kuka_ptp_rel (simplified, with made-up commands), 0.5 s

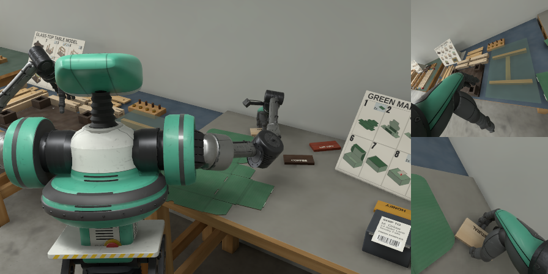R joints 64 55 -31 60 68 -63 -14, 655 -507 814, 1 0 -100, 100 7 1, 49, tips 15 12 124, 24 77 125, 6 76 125, -10 40 63, -21 39 57. L joints 82 57 -27 131 73 -114 53, 438 217 1051, 0 0 -100, -100 0 0, 96, tips 15 12 123, 21 -106 124, 4 -106 125, -13 -107 122, -28 -104 102. Torso joints 155. Base. Camera -888 -276 1629, 88 1 -48, 0 -100 -2

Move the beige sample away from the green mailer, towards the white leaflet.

R: PTP_REL {A1 -3.73, A2 6.01, A3 2.59, A4 8.18, A5 2.72, A6 -2.42, A7 3.13}
R: GRIP(33.7)
R: SET_thumb({thumb_x 0.0, thumb_y 1.0, thumb_z -1.0})
R: SET_index({index_x -0.1, index_y -2.4, index_z -1.0})
R: SET_middle({middle_x 0.2, middle_y -2.4, middle_z -1.1})
R: SET_ring({ring_x 0.2, ring_y -0.2, ring_z -4.8})
R: SET_little({little_x 0.1, little_y 1.1, little_z -3.2})
L: PTP_REL {A1 -0.04, A2 0.13, A3 0.19, A4 0.23, A5 0.18, A6 -0.05, A7 0.12}
